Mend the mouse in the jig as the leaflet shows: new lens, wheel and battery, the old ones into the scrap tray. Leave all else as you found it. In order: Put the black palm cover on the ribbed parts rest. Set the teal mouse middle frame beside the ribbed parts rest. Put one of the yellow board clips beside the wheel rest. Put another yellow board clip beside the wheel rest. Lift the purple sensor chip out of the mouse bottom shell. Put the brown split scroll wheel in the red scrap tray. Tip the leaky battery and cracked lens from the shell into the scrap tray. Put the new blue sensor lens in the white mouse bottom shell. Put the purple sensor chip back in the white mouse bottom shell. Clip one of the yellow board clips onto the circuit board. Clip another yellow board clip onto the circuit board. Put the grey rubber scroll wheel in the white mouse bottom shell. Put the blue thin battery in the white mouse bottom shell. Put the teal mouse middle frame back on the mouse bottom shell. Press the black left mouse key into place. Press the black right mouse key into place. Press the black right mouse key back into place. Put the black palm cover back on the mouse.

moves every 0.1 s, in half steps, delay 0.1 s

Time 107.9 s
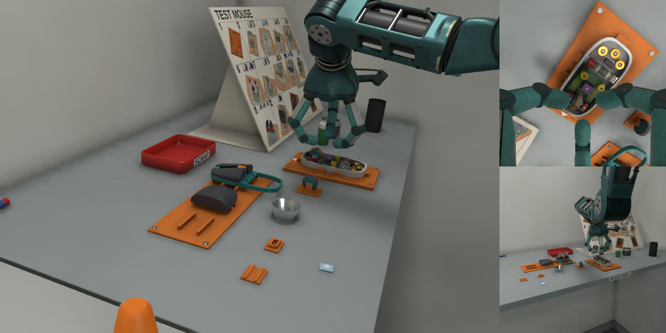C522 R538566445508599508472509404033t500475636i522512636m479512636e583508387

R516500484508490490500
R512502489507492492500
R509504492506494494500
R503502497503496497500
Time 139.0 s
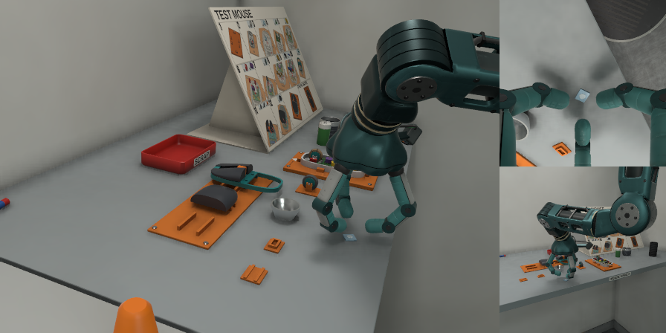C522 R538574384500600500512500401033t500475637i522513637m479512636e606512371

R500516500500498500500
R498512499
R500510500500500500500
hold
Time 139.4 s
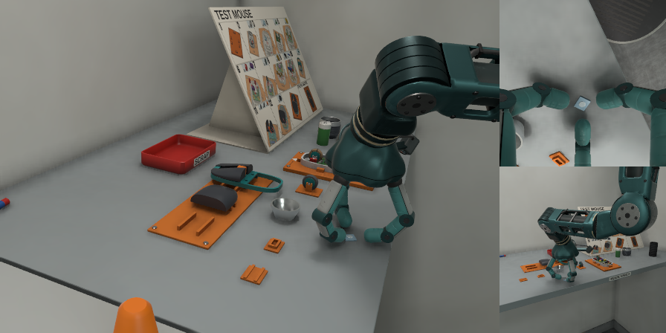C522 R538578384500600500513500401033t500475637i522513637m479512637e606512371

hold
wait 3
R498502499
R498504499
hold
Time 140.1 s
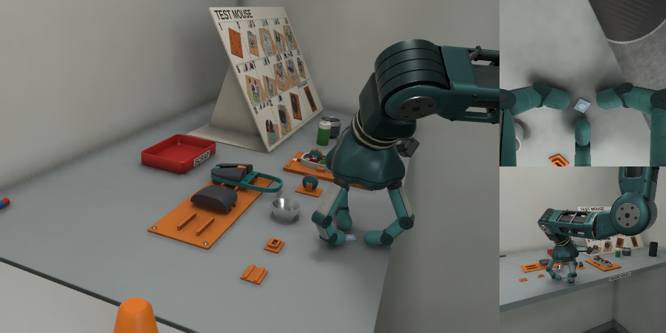C522 R538578384500600500512500401033t500475637i522513637m479512637e606512371

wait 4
Rt500504500i495497500m504497500
hold
Rt500504500m504497500
Rt500504500i495497500m505497500
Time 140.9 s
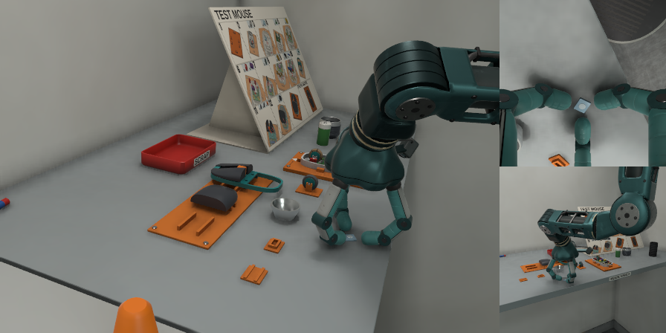C522 R538578384500600500512500401026t500478637i519511637m482511637e606512371

Ri495497500
Rt500504500i495497500m505497500
Rt500504500i495497500m505497500
Rt500504500i495497500m505497500
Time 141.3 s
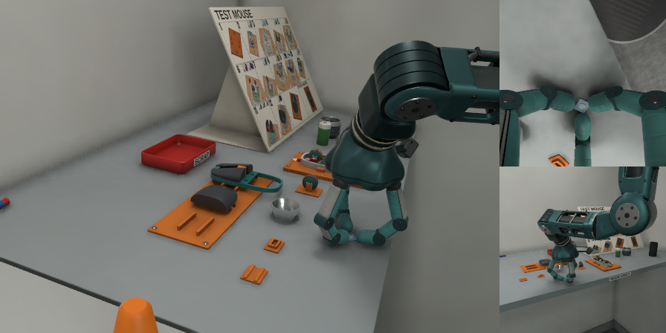C522 R538578384500600500512500401016t500482637i513508637m486508637e606512371

Rt500500499i499500499m501500499
Rt500502498i496498497m503498497
Rt500503497i495497495m505497495
hold
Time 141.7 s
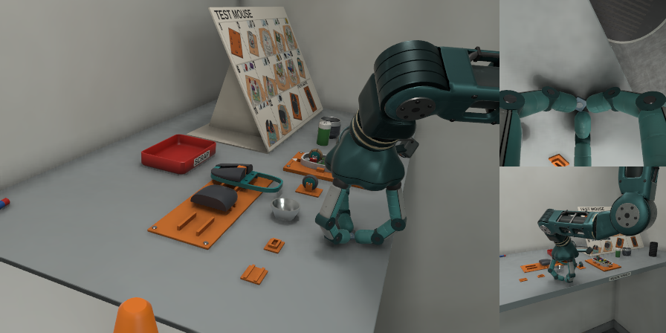C522 R538578384500600500512500401013t500483637i512507637m488507637e606512371

hold
hold
R500492500
R500486500
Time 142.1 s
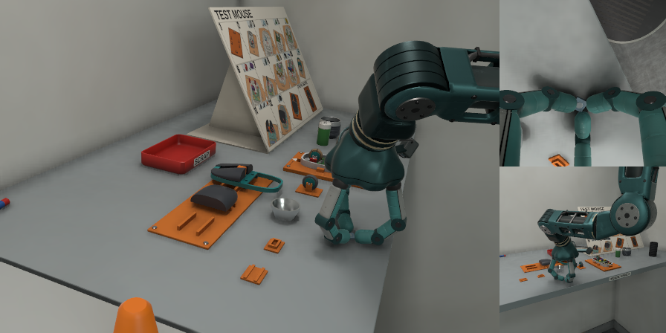C522 R538579384500600500512500401013t500483636i512507637m488507637e606512371

R500484500
R500488500
R500494500
hold
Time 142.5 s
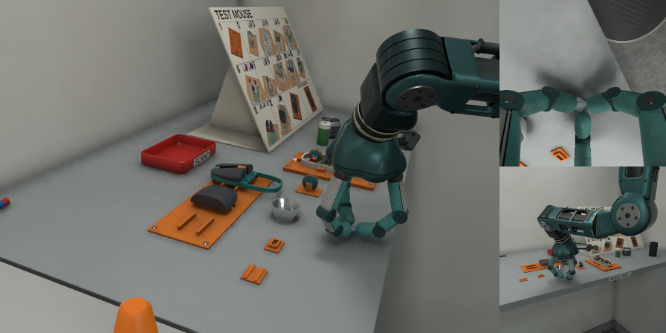C522 R538576384500600500512500401013t500483636i512507637m488507637e606512371

hold
R500508500
R500514500
R500514500
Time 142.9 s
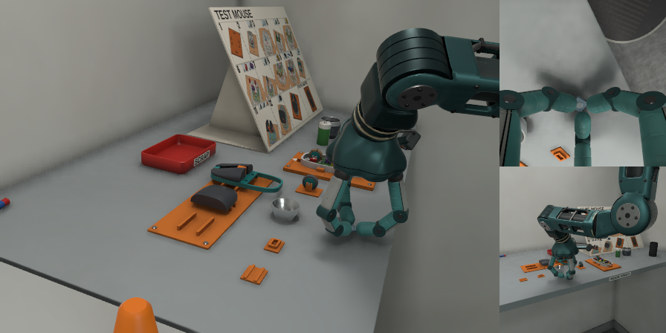C522 R538576384500600500512500401013t500483636i512507637m488507637e606512371

R500510500
R500506500
hold
hold
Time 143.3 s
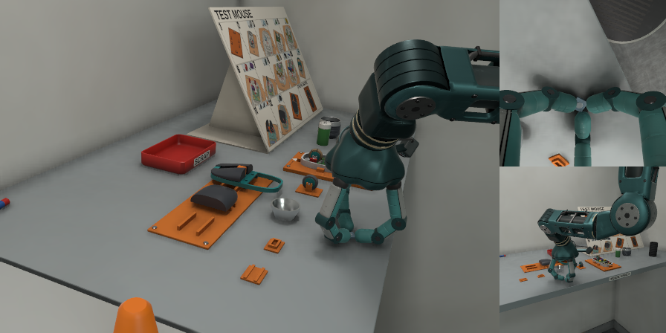C522 R538578384500600500512500401013t500483636i512507637m488507637e606512371

hold
Rt500501499i497498498m503498498
Rt500501500i499500500m501500500
Rt500499500i501501500m499501500
Rt500498500i502501500m498501500
Rt500497500i503502500m497502500
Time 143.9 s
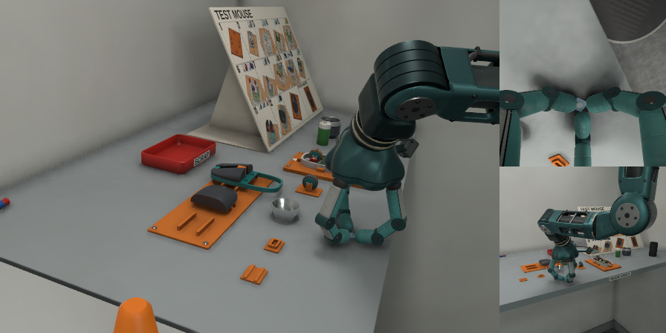C522 R538578384500600500512500401013t500483637i512507637m488507637e606512371

Rt500493500i508504500m493504500
Rm493504500
Rt500497500
hold
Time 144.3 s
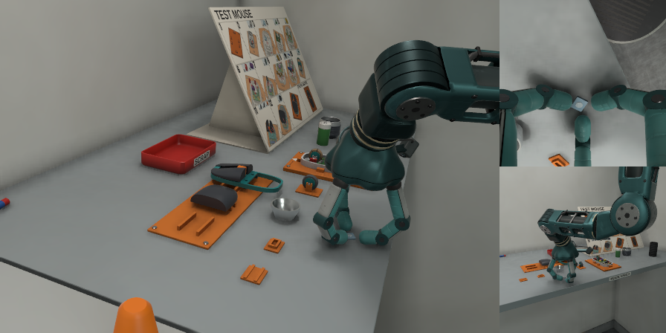C522 R538578384500600500512500401026t500477637i518510637m482510637e606512371

hold
Ri500500499
Ri500500499
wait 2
R500488500
R500476500
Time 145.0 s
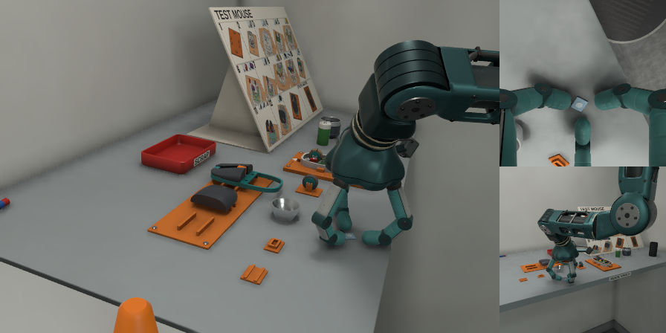C522 R538578384500600500512500401030t500477637i520512636m480512637e606512371

R502470507
R501470517500504500500
R502472532500516500500
R502476545500526500500
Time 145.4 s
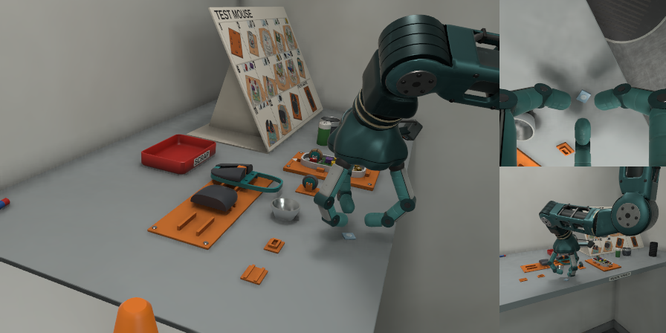C522 R538572387500600500509500400030t500477637i520512636m480512637e606512371

R504480556500528500500
R506484565500530500500
R505486573501530498500
R503488579503530499500
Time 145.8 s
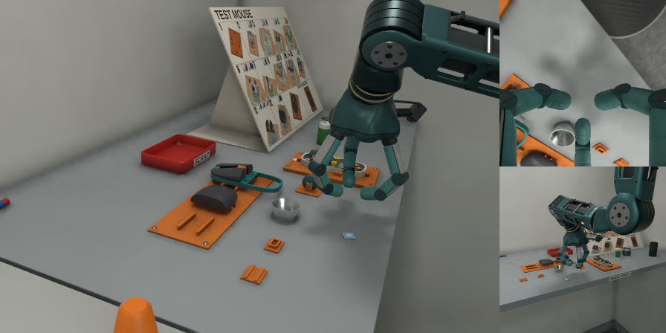C522 R539568400500600500487500401030t500477637i520512636m480512637e603512372

R504492582503530499500
R504496583500530500500
R504498583500530500500
R505500580503530499500
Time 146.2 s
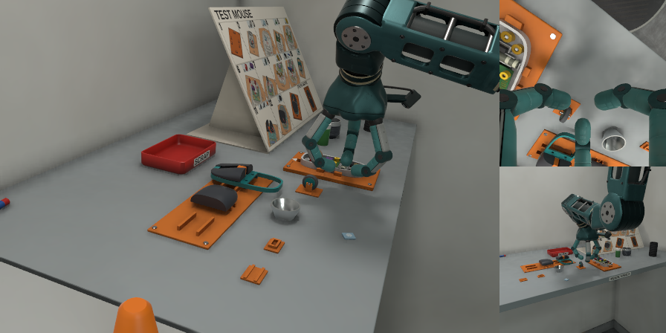C522 R540566418500600499465499406030t500477637i520512636m480512637e596512375

R507502574503530499500
R507504568502530501500
R506508559502530501500
R503512549502528501500
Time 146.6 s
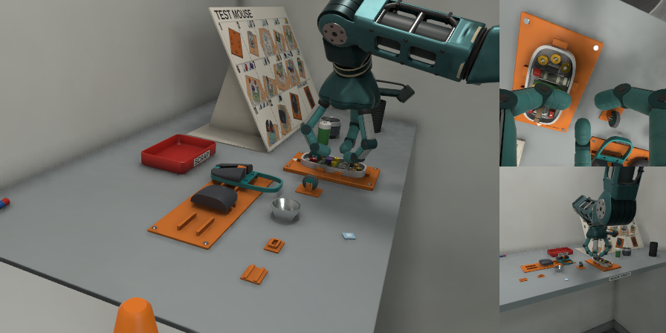C522 R542567434500600500445500417030t500477637i520512636m480512637e588510382

R501514536501518498500
R501514522501508498500
R501508509
hold
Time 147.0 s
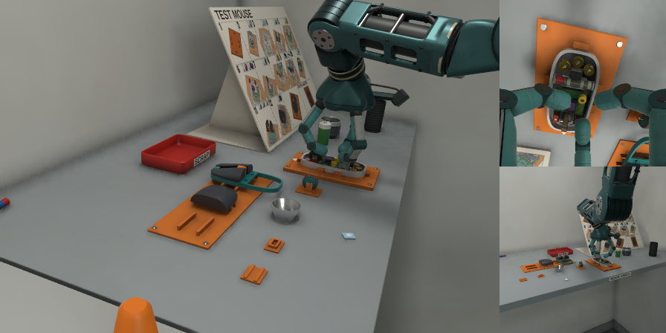C522 R542570441501600500435500424030t500477637i520512636m480512637e583508388

hold
hold
hold
R500502500t500505500i496498500m505497499
hold
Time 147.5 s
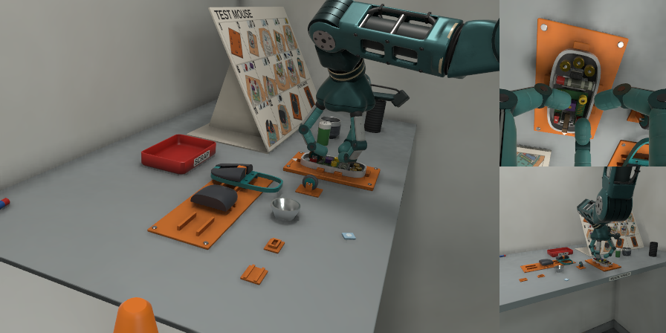C522 R542570441500600500435500424030t500477637i520512636m480512637e583508388

R500502500t500505500i496498500
R498502499499498502500t500500499i499499499m501499499
R498502499t500502498i496498498m504498498
R500504500t500499500i499500500m501500500
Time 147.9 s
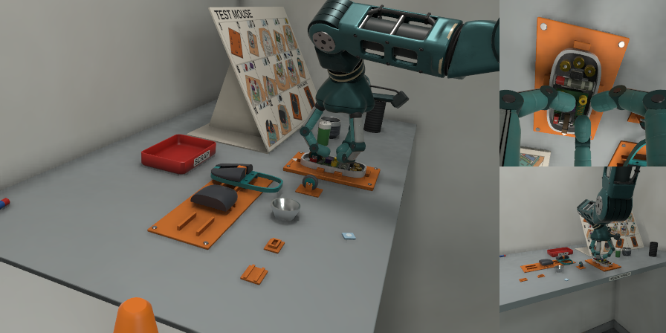C522 R542570441500600500436500423020t500482636i516509636m484509636e584508388

R500504500t500501500i497498499m502499499
R500506500t500501501i500500501m500500501
R500508500t500501500i499499500m501499500
R500508500t500503499i497498499m504498499
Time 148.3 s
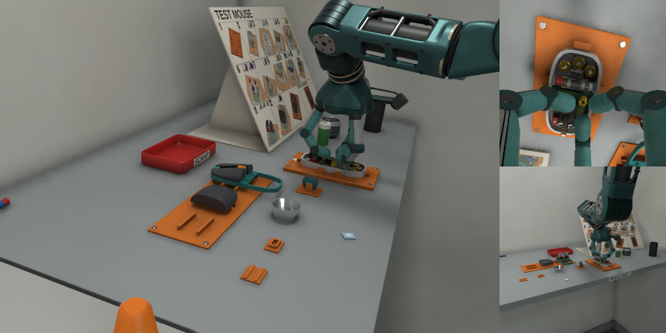C522 R542571441500600500436500423017t500482636i514508635m486508635e584508388

R500506500t500500501i501500501m499500501
R500506500t500500501
hold
hold
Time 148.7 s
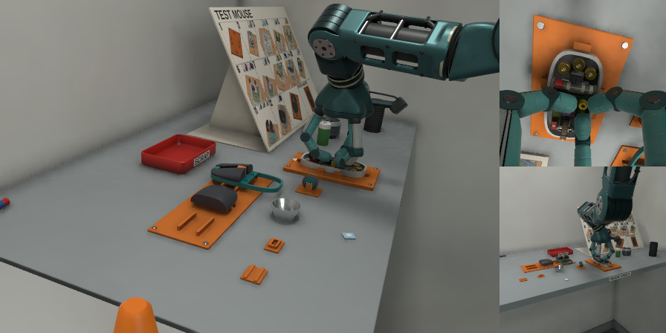C522 R542573441500600500436500423015t500484636i514508636m487508636e583508388

hold
R498500499t500505500i496498500m504498500
hold
Rt500505500i496497500m504497500
Rt500505500i496497500m504497500
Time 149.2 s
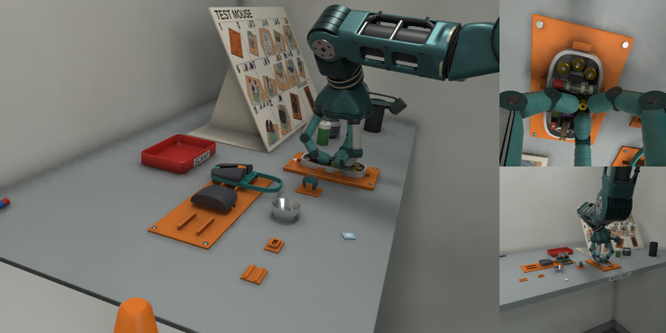C522 R542573441500600500436500423011t500487637i512507637m488507637e583508388

Rt500505500i496497500m504498500
Rt500505500i495497500m504497500
Rt500501499i498499499m501499499
Rt500503496i496497495m504498496
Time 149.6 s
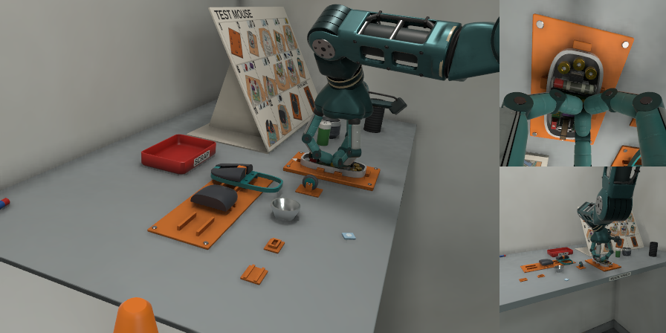C522 R542573441500600500436500423004t500491638i509505638m491505638e583508388

Rt500504496i495497495m505497495
hold
Rt500503498m504498497
Ri496498497
